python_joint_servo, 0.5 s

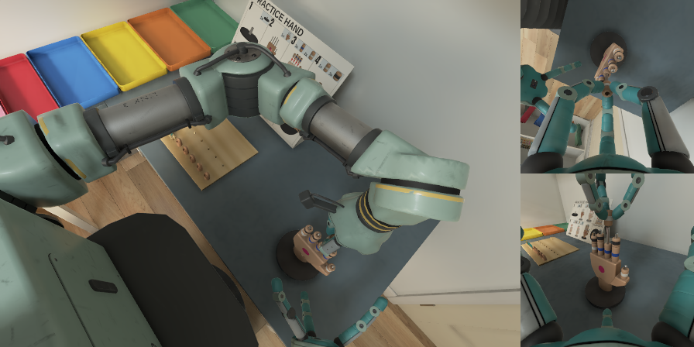R joints -26 41 -10 141 49 -12 109, 357 -147 164, 76 64 0, 56 -66 -50, 142, tips 0 -109 127, 96 55 129, -96 55 129. L joints 90 -1 -78 92 -134 127 108, 420 -96 231, -1 0 -100, 49 87 0, 11, tips 0 13 146, 12 -7 145, -12 -6 146. Torso joints 358. Base. Camera 199 -54 690, 38 29 -88, 75 -65 11
right.servo_j([-0.460, 0.723, -0.180, 2.460, 0.847, -0.215, 1.895])
right.gripper.move(0.142)
right.move_thumb(0.000, -0.109, 0.127)
right.move_index(0.096, 0.055, 0.129)
right.move_middle(-0.096, 0.055, 0.129)
left.servo_j([1.579, -0.024, -1.365, 1.605, -2.344, 2.224, 1.894])
left.gripper.move(0.011)
left.move_thumb(0.000, 0.013, 0.146)
left.move_index(0.012, -0.007, 0.145)
left.move_middle(-0.012, -0.006, 0.146)
torso.move(0.358)
base.move(0.000, 0.000, 0.000)

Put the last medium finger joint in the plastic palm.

right.move_index(0.095, 0.055, 0.129)
right.move_middle(-0.095, 0.055, 0.129)
left.servo_j([1.561, -0.020, -1.373, 1.614, -2.353, 2.213, 1.901])
left.gripper.move(0.000)
left.move_thumb(0.000, 0.003, 0.141)
left.move_index(0.001, 0.000, 0.139)
left.move_middle(0.001, 0.003, 0.138)
